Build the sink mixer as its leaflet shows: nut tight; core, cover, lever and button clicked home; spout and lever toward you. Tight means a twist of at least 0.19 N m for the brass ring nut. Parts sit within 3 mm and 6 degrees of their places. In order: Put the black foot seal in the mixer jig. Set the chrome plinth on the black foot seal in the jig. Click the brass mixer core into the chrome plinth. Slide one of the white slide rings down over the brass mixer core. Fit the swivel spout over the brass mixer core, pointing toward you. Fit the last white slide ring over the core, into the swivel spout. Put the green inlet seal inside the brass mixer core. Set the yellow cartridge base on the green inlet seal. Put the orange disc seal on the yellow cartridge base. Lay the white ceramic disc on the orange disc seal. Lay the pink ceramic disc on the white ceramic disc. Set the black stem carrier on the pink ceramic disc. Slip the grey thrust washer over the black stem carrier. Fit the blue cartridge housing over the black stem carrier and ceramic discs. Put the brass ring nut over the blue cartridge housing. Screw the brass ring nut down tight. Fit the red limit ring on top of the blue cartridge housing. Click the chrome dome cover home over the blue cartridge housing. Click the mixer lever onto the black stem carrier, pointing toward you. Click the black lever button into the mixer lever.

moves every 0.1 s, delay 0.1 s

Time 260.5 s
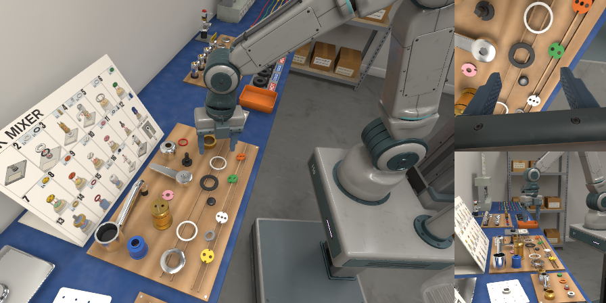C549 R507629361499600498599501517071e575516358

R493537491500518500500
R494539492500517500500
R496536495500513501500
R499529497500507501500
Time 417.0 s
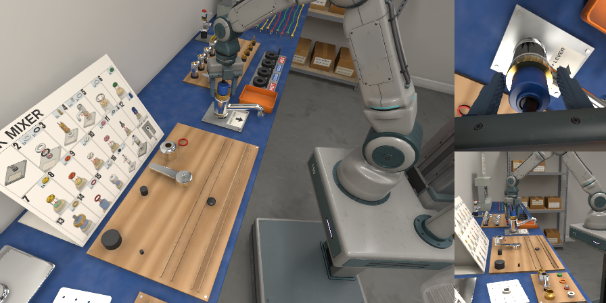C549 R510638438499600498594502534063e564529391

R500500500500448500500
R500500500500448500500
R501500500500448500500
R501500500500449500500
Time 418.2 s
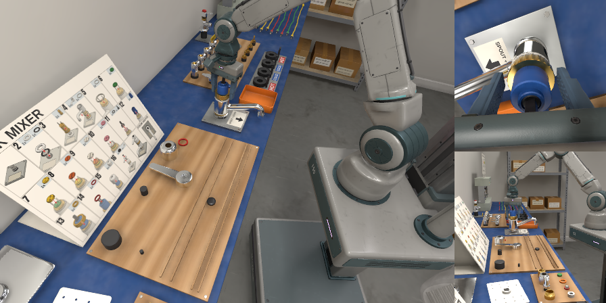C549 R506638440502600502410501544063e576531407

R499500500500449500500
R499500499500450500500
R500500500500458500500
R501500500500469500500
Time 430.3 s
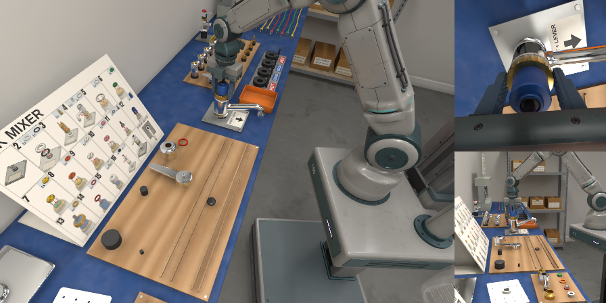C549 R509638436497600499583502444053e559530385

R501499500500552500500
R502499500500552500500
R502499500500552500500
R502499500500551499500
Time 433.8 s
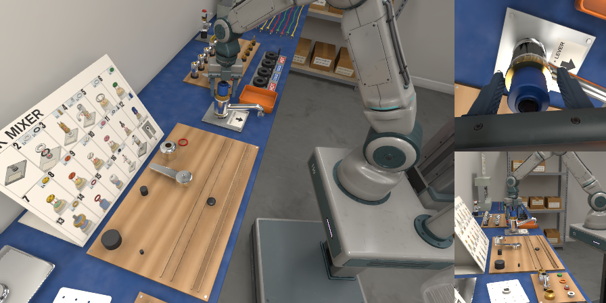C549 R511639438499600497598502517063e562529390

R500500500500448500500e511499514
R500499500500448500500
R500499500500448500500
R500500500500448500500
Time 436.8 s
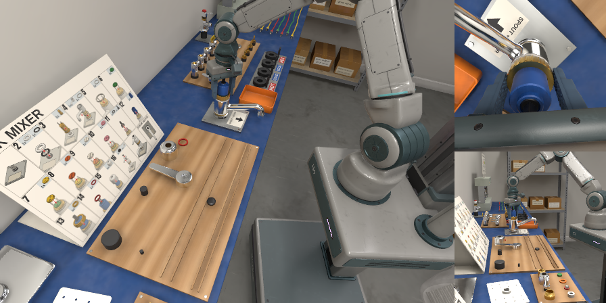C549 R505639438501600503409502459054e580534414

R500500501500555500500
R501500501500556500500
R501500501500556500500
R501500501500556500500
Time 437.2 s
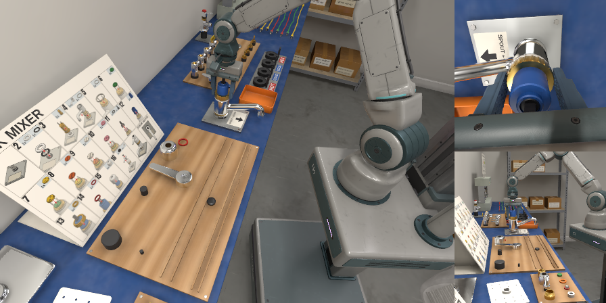C549 R506639440502600501407502537054e576532408

R501500500501556500500
R501499500501556500500e493496487
R501499500500555500500
R501499500500555500500
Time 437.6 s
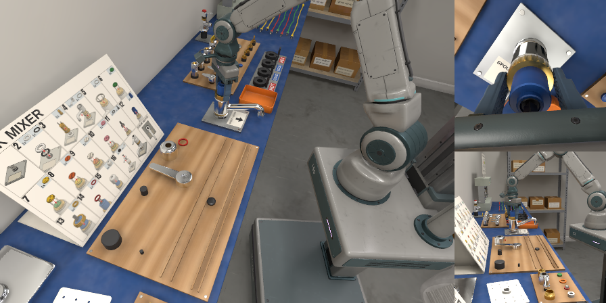C549 R508639441502600500465501594053e572530403

R501499500500555500500
R501499500500555500500
R501499500500555500500
R501499500499556500500
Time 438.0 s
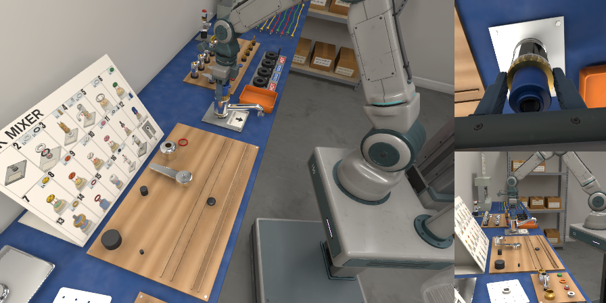C549 R510639440501600498545501589053e568529397

R501499500499556500500
R501499500500555500500
R501499500500555500500
R501499500500554500500
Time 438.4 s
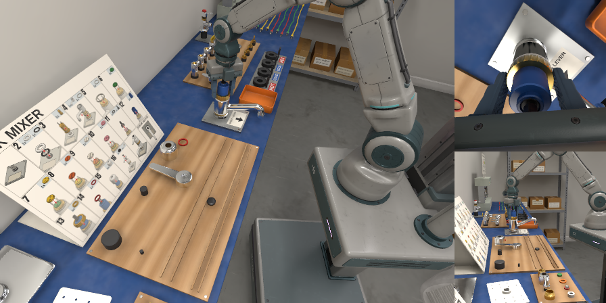C549 R510639438499600498596502527053e563529391

R501499500500548500500
R501499500500540500500
R501499500500531500500
R501499500500523500500
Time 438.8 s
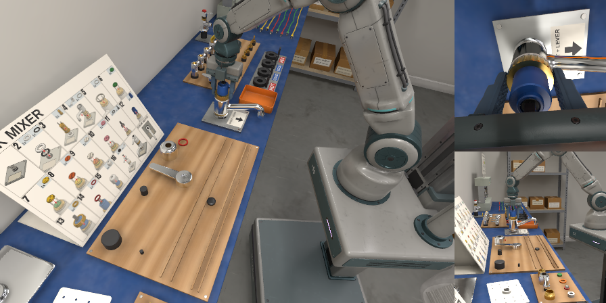C549 R510639436498600499592502462053e560529387

R501499500500520500500
R501499500500520500500
R501499500500520500500e499500499
R501499500500519500500
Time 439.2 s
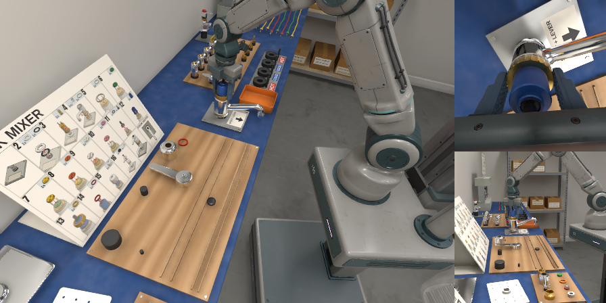C549 R509639436497600499576502435053e558530384

R501499500500519500500
R501499500500519500500
R501499500500519500500
R501499500500520500500
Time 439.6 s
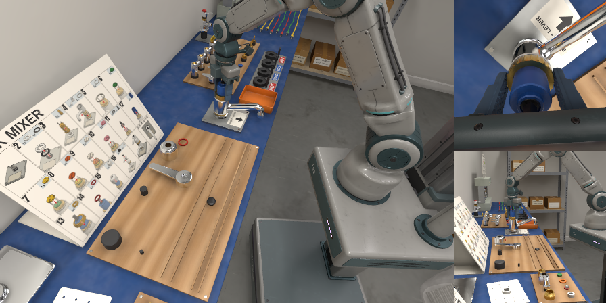C549 R508639436497600500554502416053e557530383

R501499500500520500500
R501499500500519500500
R500500500500496500500
hold
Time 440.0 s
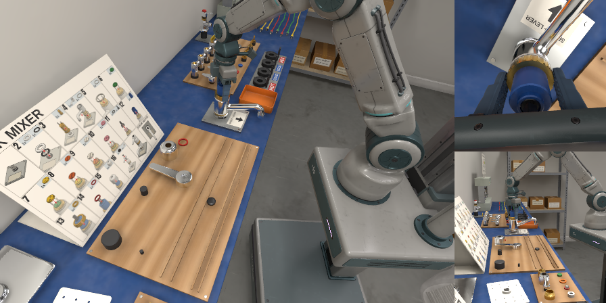C549 R508639435497600501532502405053e555531381

hold
hold
hold
R500500500500506500500
R500500500500514500500
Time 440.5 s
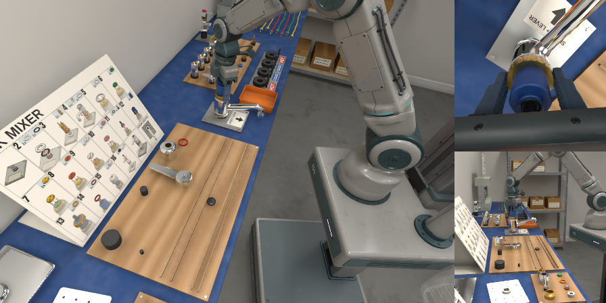C549 R508639436497600501540502409053e555531382

R500500500500517500500
R500500500500516500500
R500500500500513500500
R500500500500509500500
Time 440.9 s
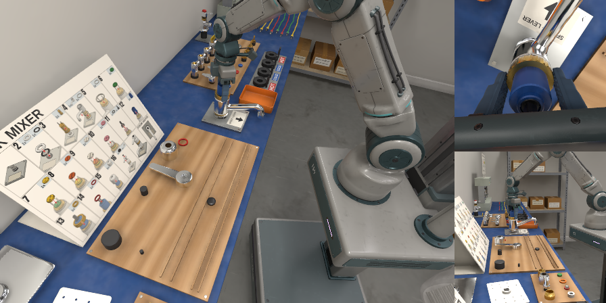C549 R507639436497600501522502402053e554531381

R501500500500506500500
hold
hold
hold
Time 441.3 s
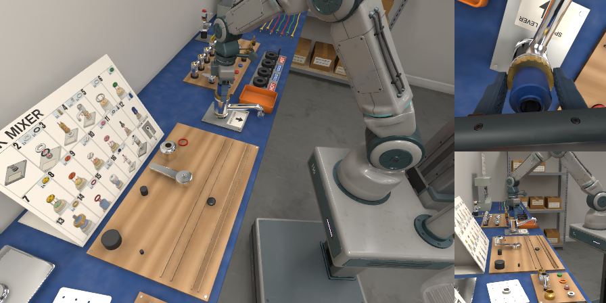C549 R507639436497600501514502401054e554531380

hold
R500500500500502500514
R500500500500502500509
hold
hold
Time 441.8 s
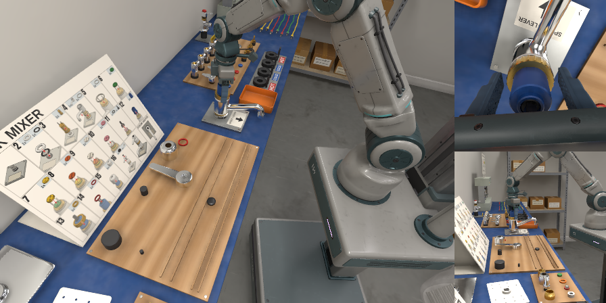C549 R507639436497600501513502401063e554531380

R500495500
R500485500
R500472500
R500459500
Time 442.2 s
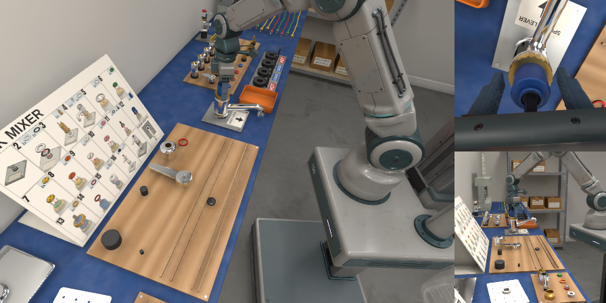C549 R507635436497600501512502401063e555530379

R497456495500496500500
R491462488500490500500
R485477481500485499486
R482494475500482499500
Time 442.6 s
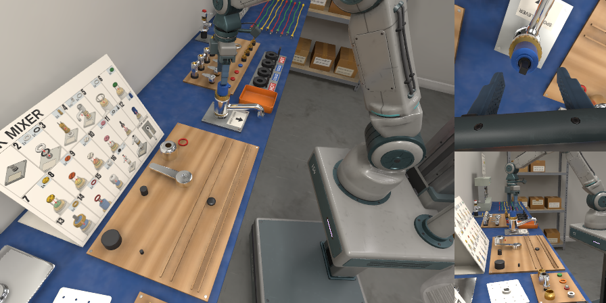C549 R505618432497600501522502402063e561525376

R480506473500481500500
R480511474500481500500
R481514475500481500500
R482516475500481500500
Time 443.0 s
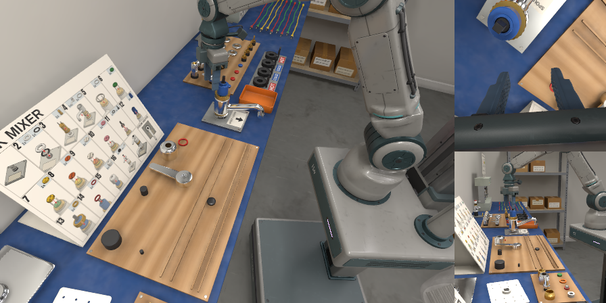C549 R497620421497600501549502413049e559526372

R482519475500481500500
R482521475499481500500
R482523476499481500500
R483525477500481500500
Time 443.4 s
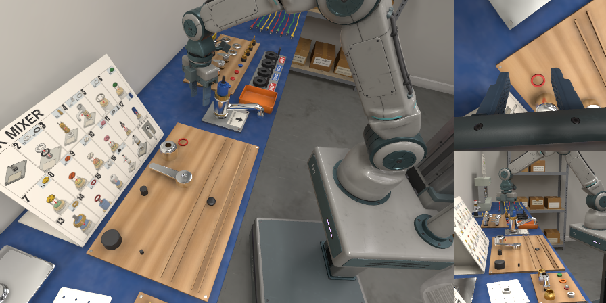C549 R490629411498600499571501430049e555528371

R483527477500481500500
R483529477500481501500
R484531479500481501500
R486533482500482500500
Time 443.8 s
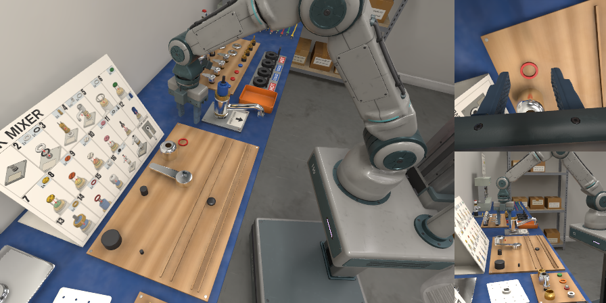C549 R483641402498600499588502453049e548534370

R489531487500486500500
R494525493500492500500
R498518497
R499512499
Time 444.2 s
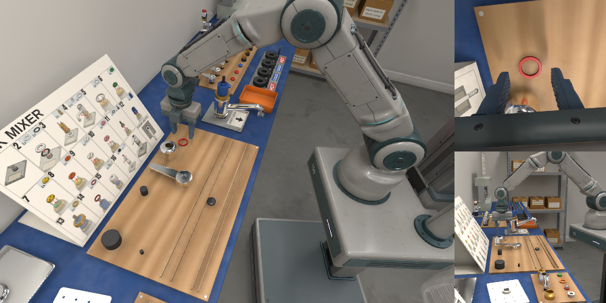C549 R479653397498600498595501469049e541540370

R499507499
R500502500
hold
hold
hold
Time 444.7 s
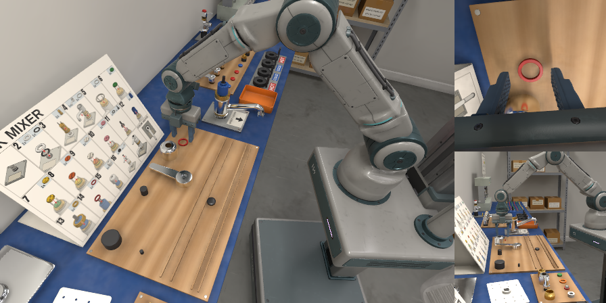C549 R479655397498600498595501469049e540542370

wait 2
R500501500
R499502500
hold
R500500500
hold
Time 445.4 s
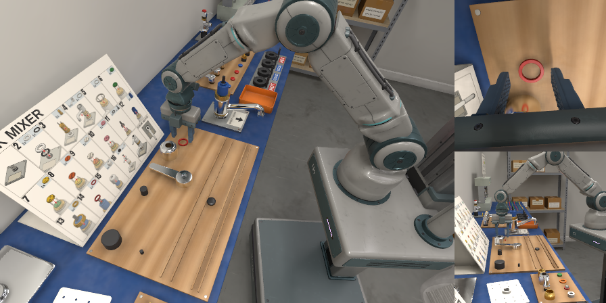C549 R478656397498600498595501469049e540542370

hold
R501505500
R501509500500499500500
R501510500
R500509500
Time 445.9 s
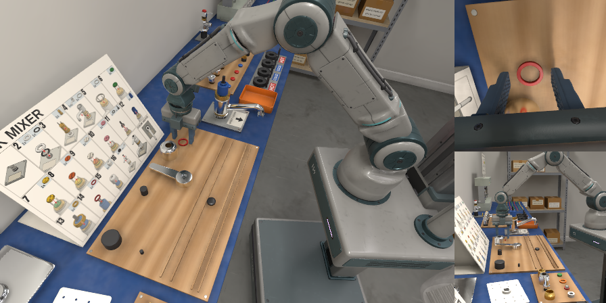C549 R479658397498600498595501470049e539543371

R500507499
R500504499
hold
hold
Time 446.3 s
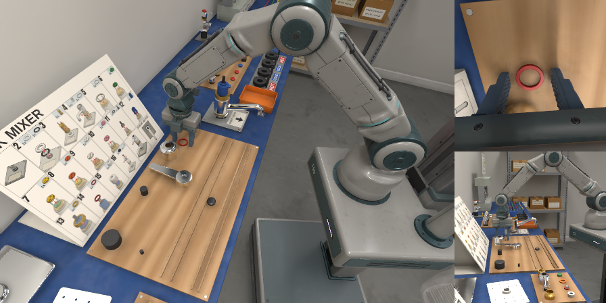C549 R479661397498600498595501470049e538544371

R500500500500500500478
hold
hold
hold
R500499500500500501493
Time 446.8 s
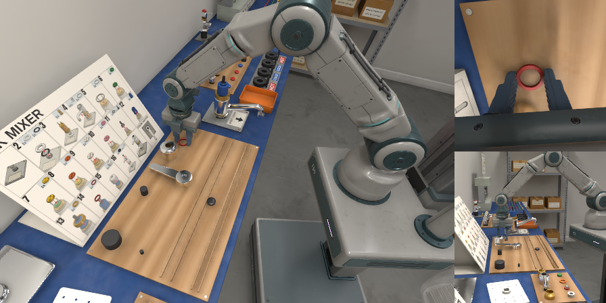C549 R479661397498600498595501470032e538544371

R500492501500500501504
R502481502
R505468507e515483504
R509459512500500499500
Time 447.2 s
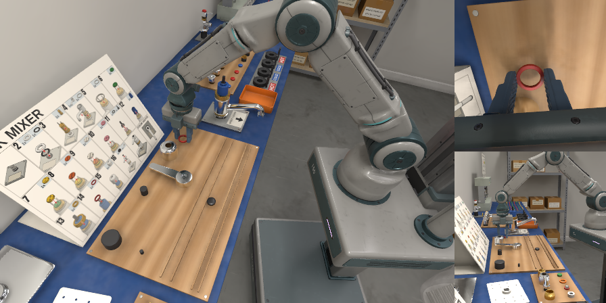C549 R479655397497600498595502470032e540542371

R514456520
R519457526
R522458529
R524459531
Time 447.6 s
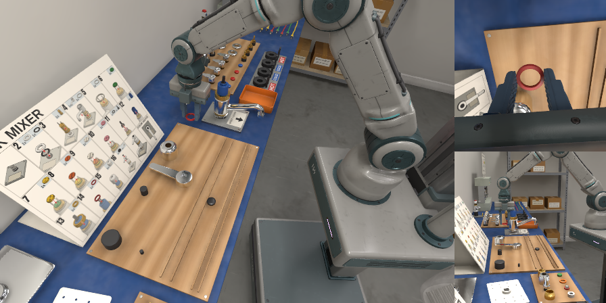C549 R486637407498600499595502470032e550533373

R525462533
R527465535
R528469537
R529474539
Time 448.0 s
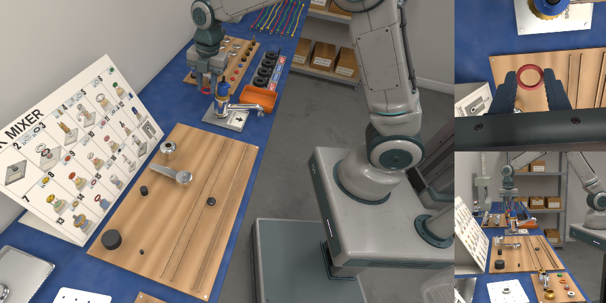C549 R498621421498600498595502470032e560525376

R528487539
R525502535
R516515522
R506520509
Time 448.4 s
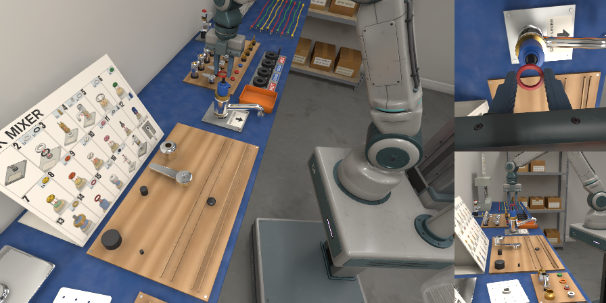C549 R510619437498600498595501470032e566524382

R500517501
R499511499
hold
R500501500
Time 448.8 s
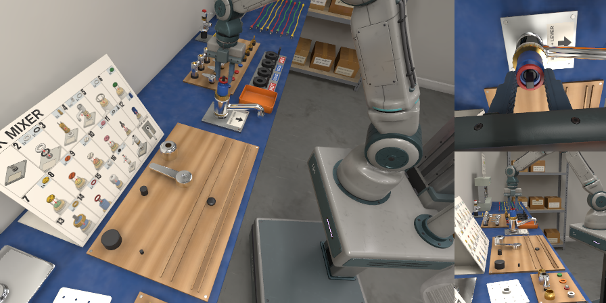C549 R510624437498600498595501470032e564525383

hold
hold
R500501499
R500503499500501500500
R500504499
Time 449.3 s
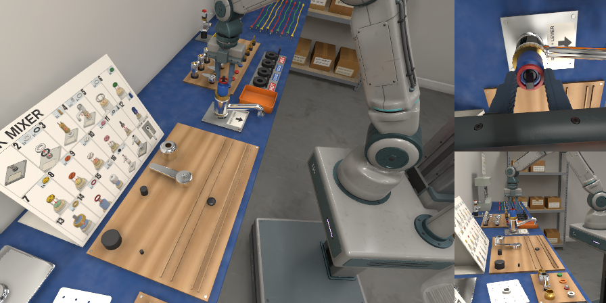C549 R510624437498600498595501470032e564525383

R500505500
R500505500
R500505500
R500504500
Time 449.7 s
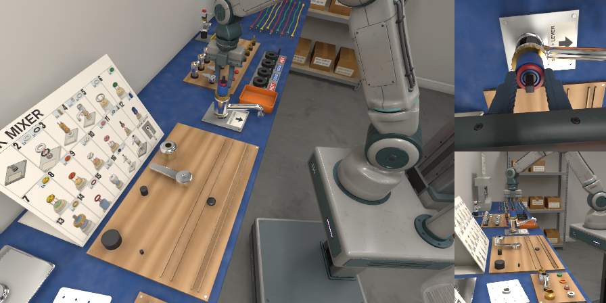C549 R510626437498600498595501469032e564526384

hold
hold
R500500500
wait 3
R500500500500500500515
R500500500500500500510
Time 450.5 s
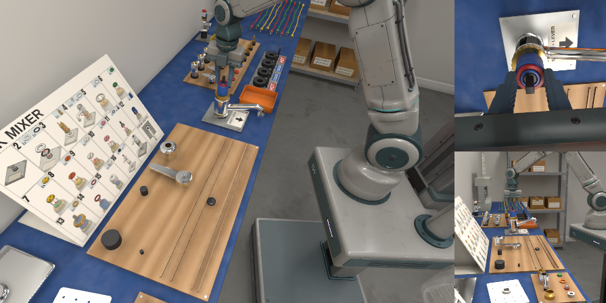C549 R510626437498600498595501469032e563526384

hold
hold
R500497500
R499490500
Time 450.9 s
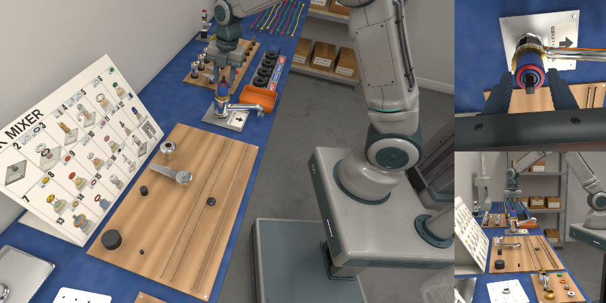C549 R510626437498600498595501469042e563526384

R497482496
R491476488
R484477477500500500527
R476490467
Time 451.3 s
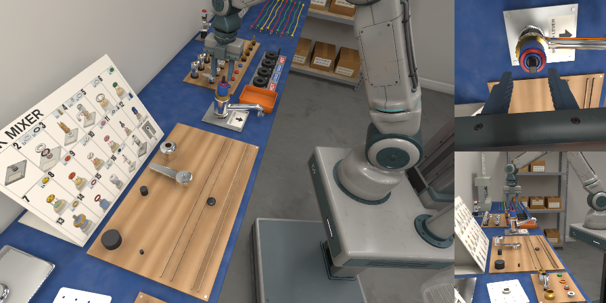C549 R507618433498600498595502469043e565524382

R471503461
R470511459
R471514458
R472517458
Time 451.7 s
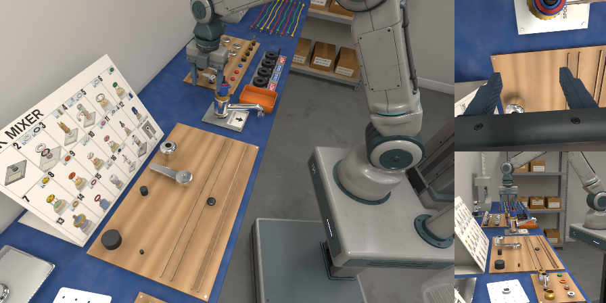C549 R495620417498600498595501469069e561525375

R473519459
R473521461
R472522462
R473525462
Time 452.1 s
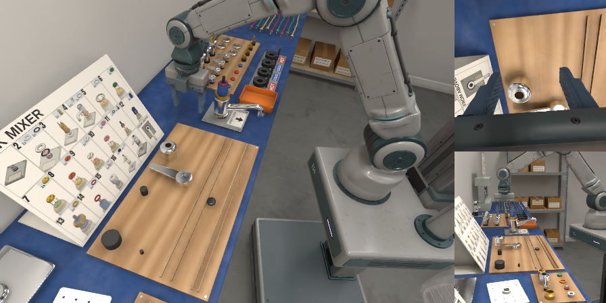C549 R482628400498600498595501469069e553529370

R475526464
R478528469
R482527476
R489523485
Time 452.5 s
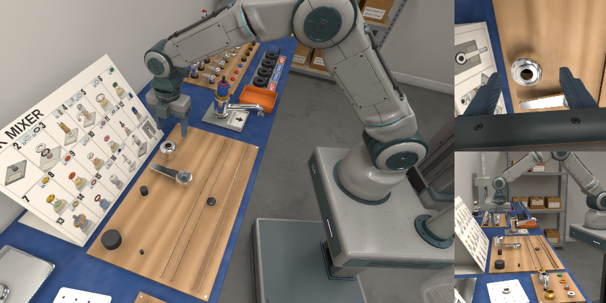C549 R472640385498600498595501469069e544537364

R495516493
R499511498
R500507500
hold
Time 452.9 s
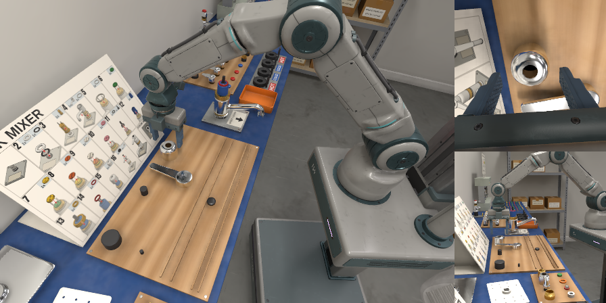C549 R469647383498600498595501469069e539541363

hold
hold
R500508500500499500500
R500516500
R500521501
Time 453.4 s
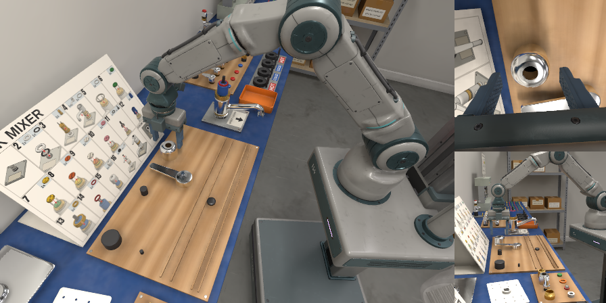C549 R469648383498600498595502470069e539542363

R500521501
R500517500
R500512500
R500507500
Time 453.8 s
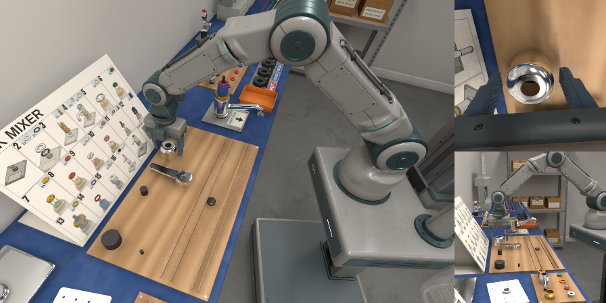C549 R469657383498600498595501470069e536546363

R501505500
hold
hold
R500500501500500501477
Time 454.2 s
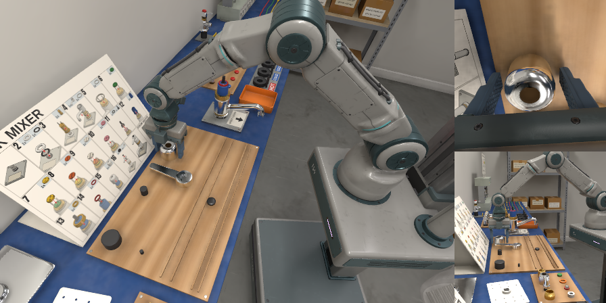C549 R470659383498600498595501470069e535547363

hold
R500500500500500500500
hold
R500498500
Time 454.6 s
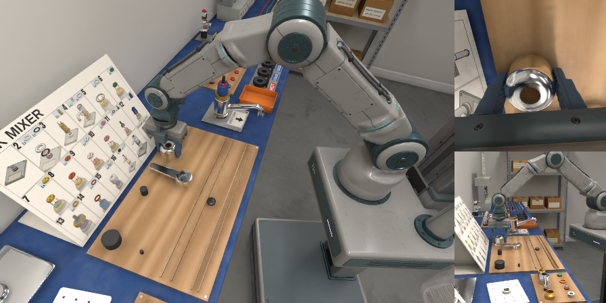C549 R470659383497600498595502470053e535547364

R500491501
R501481502500500500490
R505469508
R510460515
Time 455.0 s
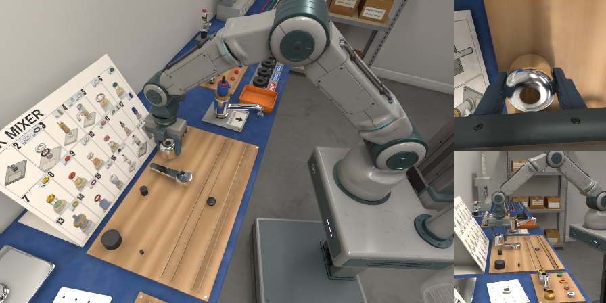C549 R470655383498600498595502470053e537545363

R517458524
R522460530
R525463534
R526466536
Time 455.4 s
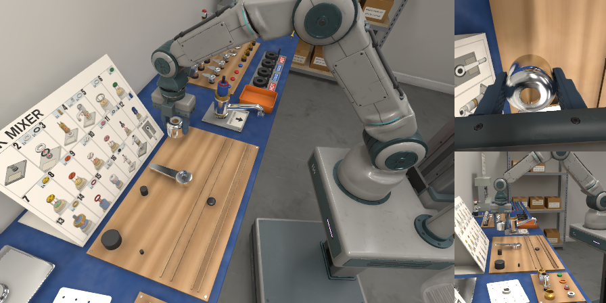C549 R478636394497600498595502470053e549532368

R527469538
R528472540
R529474541
R530477542
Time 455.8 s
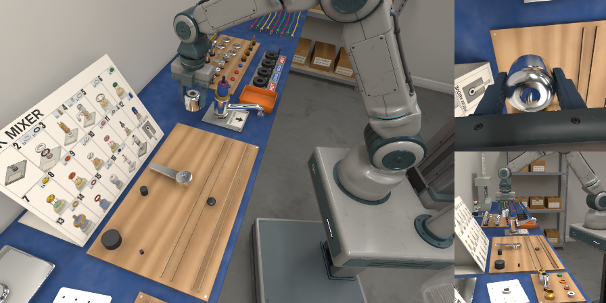C549 R488624408497600498595502470053e556527372

R532480542
R532483543
R530491543e513497518
R526500539
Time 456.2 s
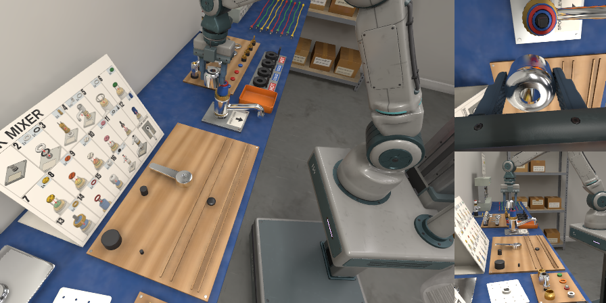C549 R504615429497600498595502470053e566523379

R516511524
R506518508
R500517500
R500511499
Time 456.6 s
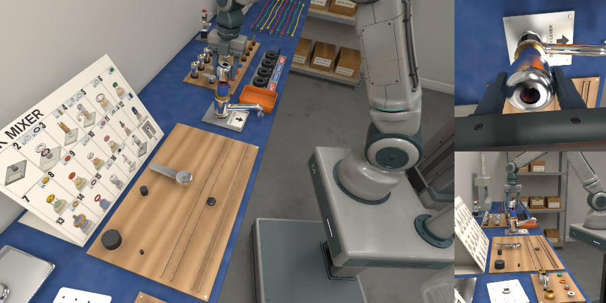C549 R510619437498600498595502470053e566524383

R500505499
hold
hold
hold
